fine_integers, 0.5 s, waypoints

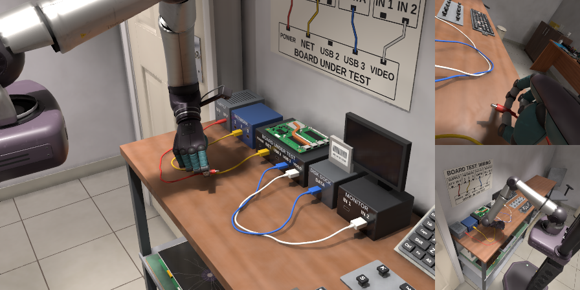R 450 19 32, 7 -29 -96, -50 -84 21, 0, tips 18 35 106, 21 55 108, 7 45 62, -10 43 56, -22 41 51. Base. Camera 45 -872 637, 39 79 -47, 88 -47 -5
45039,1891,3238,27750,-7382,2108,0,1797,3548,10575,2114,5492,10775,672,4520,6236,-982,4309,5588,-2198,4148,5107,0,0,0

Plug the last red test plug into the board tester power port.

52291,6701,2759,28211,-1020,2788,0,2116,4495,10071,2087,4602,10265,675,4522,6227,-994,4247,5608,-2151,4108,5142,-2,-4,0
